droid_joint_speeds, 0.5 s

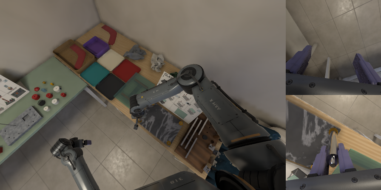R joints 76 8 -124 89 -54 -14 -172, 372 -36 165, 0 0 -100, 28 96 0, 24. L joints -14 -5 24 108 16 -93 -41, 304 395 162, 0 0 -100, 0 100 0, 94. Torso joints 637. Base. Head -17 68. Camera 215 -17 985, 36 -11 -92, -30 -96 0

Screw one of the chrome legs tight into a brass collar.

[-0.02, -0.02, -0.04, -0.05, 0.05, 0.01, -0.01, 0.86, 0.00, 0.00, 0.00, -0.01, 0.00, 0.01, 0.00, 0.00, 0.002, 0.000, 0.000, 0.000, 0.00, 0.00]
